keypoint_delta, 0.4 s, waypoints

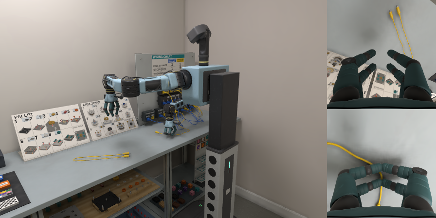R 42 625 1562, 4 100 -2, -50 0 -86, 0, tips 19 -5 108, 19 6 108, -19 6 108, -19 -5 108. L -341 376 1358, -1 100 0, -37 0 -93, 24, tips 18 20 131, 19 -20 131, -19 -20 131, -19 20 131. Base. Camera 626, -1 25 97, 100 2 0

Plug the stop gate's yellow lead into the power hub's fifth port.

R506506495504499502500499493t500506495i500490492m500490493r500510492 L500500500498500496501500504t500500500i500499500m500500499r500501500 B500500500
